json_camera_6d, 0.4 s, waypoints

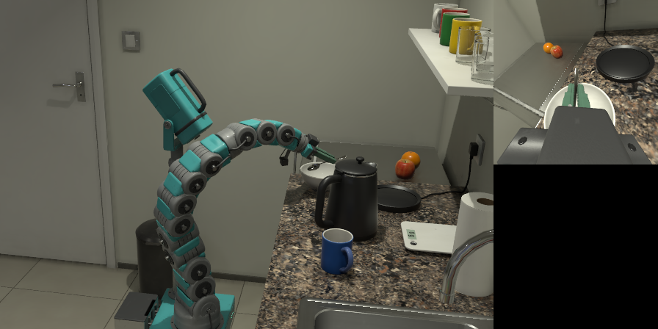R 286 -19 1983, 78 34 53, 22 63 -74, 6. Camera 1722, 2 -93 -37
{"arm": {"position": [0.286, -0.019, 1.983], "rotation": [0.587, -0.693, -0.419, 0.221, 0.634, -0.741], "gripper": 0.006}}

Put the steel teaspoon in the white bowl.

{"arm": {"position": [0.284, 0.014, 1.996], "rotation": [0.596, -0.688, -0.414, 0.216, 0.634, -0.742], "gripper": 0.000}}
